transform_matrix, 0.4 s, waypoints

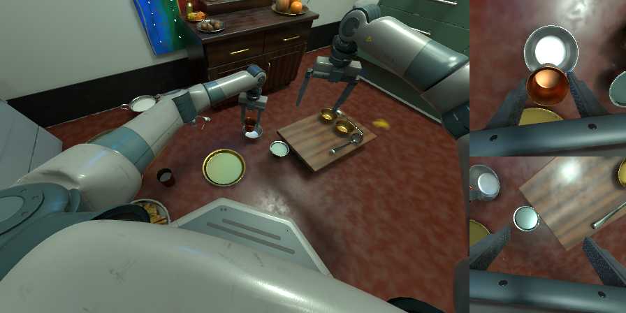R 708 -141 335, 0 0 -100, 0 -100 0, 128. L 743 121 133, -1 0 -100, -1 -100 0, 67. Camera 122 20 742, 53 16 -83, 29 -96 0
right matrix: 1.000 0.001 -0.002 0.708 0.001 -1.000 -0.001 -0.141 -0.002 0.001 -1.000 0.335; gripper: 0.128
left matrix: 1.000 -0.006 -0.008 0.743 -0.006 -1.000 -0.002 0.121 -0.008 0.002 -1.000 0.133; gripper: 0.067

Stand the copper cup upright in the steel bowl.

right matrix: 1.000 0.001 -0.001 0.708 0.001 -1.000 -0.001 -0.141 -0.001 0.001 -1.000 0.335
left matrix: 1.000 -0.005 0.003 0.773 -0.005 -1.000 0.001 0.111 0.003 -0.001 -1.000 0.118; gripper: 0.063
